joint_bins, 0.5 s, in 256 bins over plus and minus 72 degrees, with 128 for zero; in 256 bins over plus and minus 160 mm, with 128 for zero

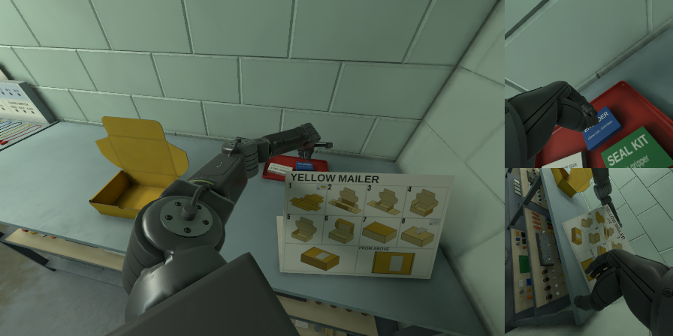R joints 52 75 -54 129 -77 52 135, 402 -172 987, 21 14 -97, 7 99 15, 43, tips 12 12 104, 18 67 105, 3 67 105, -11 68 102, -23 70 92. L joints 60 49 -59 51 45 -54 58, 651 511 865, 10 -9 -99, -68 -74 0, 0, tips 13 -32 105, 17 -43 106, 4 -46 105, -11 -44 103, -23 -44 92. Torso joints 716. Base. Head 59 41. Camera 97 72 1394, 38 64 -66, 86 -51 0

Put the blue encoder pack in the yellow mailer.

128 128 128 128 128 128 128 137 128 128 128 128 128 128 128 128 128 128 128 128 128 128 128 125 133 129 133 128 128 131 51 128 134 128 128 122 128 128 122 128 128 121 128 128 121 128 128 128 128 128 128 128
